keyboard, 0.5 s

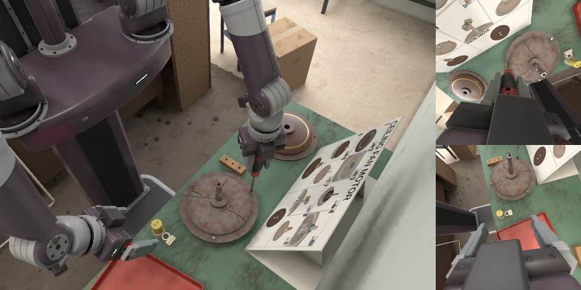R -174 659 274, 39 82 42, 73 0 -68, 94. L 94 664 444, -1 100 0, -97 -1 -23, 33. Base. Camera 865, 0 80 60, 100 0 0

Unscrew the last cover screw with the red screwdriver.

L> d3 w2 q41 x10
